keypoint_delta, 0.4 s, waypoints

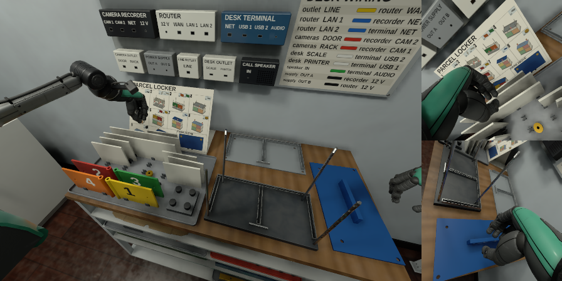R 500 422 227, 0 100 0, -70 0 71, 25, tips 15 27 124, 21 67 126, 4 67 125, -12 67 122, -27 70 109. L -255 360 519, 0 100 -1, -30 -1 -95, 5, tips 16 -39 122, 21 -57 124, 4 -61 124, -12 -63 122, -28 -66 109. Base. Head 15 40. Camera 614, -1 67 74, 100 1 0

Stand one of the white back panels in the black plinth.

R500500500497500503504500497t500500500i500500500m500500500l500500500 L440596538497501489505500512t499508503i500494502m500497501r500500500l500501500 B500500500
